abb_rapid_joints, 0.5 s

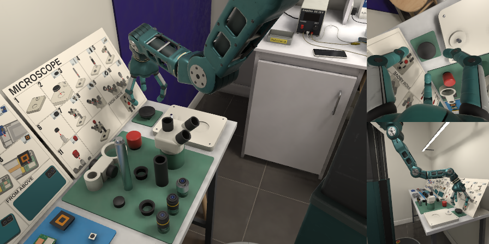R joints 5 22 73 -19 -59 -149, 561 -73 89, 0 1 -100, -85 52 1, 80, tips 0 -54 153, 39 23 153, -39 23 153. Torso joints 769. Base. Camera -138 462 677, 55 -55 -63, -72 -69 -1
MoveAbsJ [5.1,21.7,72.6,-19.0,-58.9,-149.0], vmax, fine, tool0;
g_MoveTo 79.6;
Set_thumb [0.0,-53.8,152.9];
Set_index [39.2,22.6,152.9];
Set_middle [-39.1,22.6,152.9];
Set_torso [769.3];
Set_base [0.0,0.0,0.0];

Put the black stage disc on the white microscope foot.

MoveAbsJ [5.1,22.4,66.6,-22.2,-54.5,-143.8], vmax, fine, tool0;
g_MoveTo 61.1;
Set_thumb [0.0,-44.8,152.9];
Set_index [35.2,20.9,152.9];
Set_middle [-35.1,20.8,152.9];
Set_base [0.2,0.0,0.0];
